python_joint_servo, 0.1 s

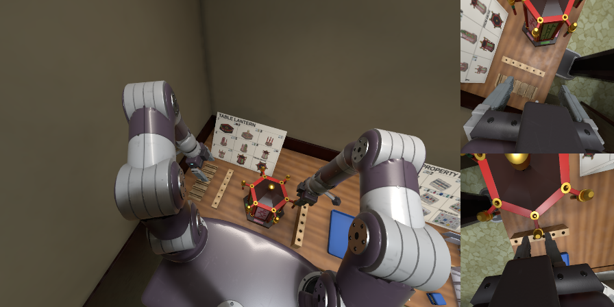R joints -6 34 35 98 28 13 -111, 407 -130 1050, 1 11 -99, 100 0 1, 32. L joints 32 8 54 95 35 36 -141, 348 280 1131, 7 -35 -93, -98 -21 0, 94. Torso joints 951. Base. Camera 11 30 1817, 53 23 -81, 39 -92 0
right.servo_j([-0.101, 0.597, 0.612, 1.708, 0.481, 0.228, -1.936])
right.gripper.move(0.032)
left.servo_j([0.560, 0.136, 0.945, 1.655, 0.612, 0.627, -2.460])
left.gripper.move(0.094)
torso.move(0.951)
base.move(0.000, 0.000, 0.000)

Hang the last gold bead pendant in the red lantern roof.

right.servo_j([0.008, 0.424, 0.685, 1.747, 0.615, 0.321, -2.112])
right.gripper.move(0.047)
left.servo_j([0.559, 0.134, 0.945, 1.657, 0.613, 0.625, -2.459])
